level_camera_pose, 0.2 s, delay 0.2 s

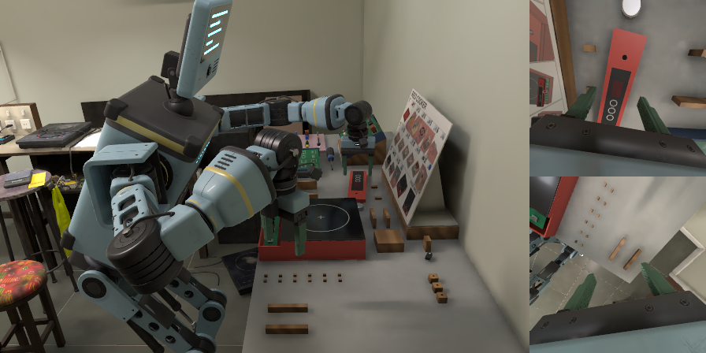R 4 487 785, 0 100 1, 69 1 -72, 80. L 276 601 1389, -1 100 0, -97 0 23, 73. Base. Camera 673, -3 39 92, 100 7 0
R501622446500600501569501428080 L569650597499600500403500523073 B500500500

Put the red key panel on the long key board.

R499619442499600500564501423080 L572654600499600500403500523073
